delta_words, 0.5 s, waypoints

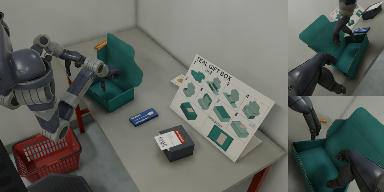R -184 869 1098, 4 99 10, 33 -10 94, 80, tips 15 -1 125, 21 93 125, 4 94 126, -13 95 122, -28 96 107. L -342 855 1170, 17 98 3, -97 18 -16, 89, tips 15 6 124, 21 -99 125, 4 -99 125, -12 -99 122, -28 -99 105. Base. Camera 1774, 0 66 75, 100 0 0

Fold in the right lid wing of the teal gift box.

R right 25 up 6 near 27 tipaway 2 ccw 6 close 42t500521500i500476500m500476500r500476500l500481502 L right 20 down 1 near 11 open 1t500500500i500500500m501499500r500500500l500500500 B500500500
